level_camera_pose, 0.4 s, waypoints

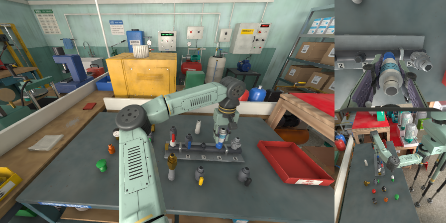R 253 408 415, 9 100 -1, 99 -9 -5, 31. Base. Camera 515, 0 54 84, 100 0 0
R563602354509600499599491495031 B500500500

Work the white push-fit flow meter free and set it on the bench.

R566602354516599500599484495020
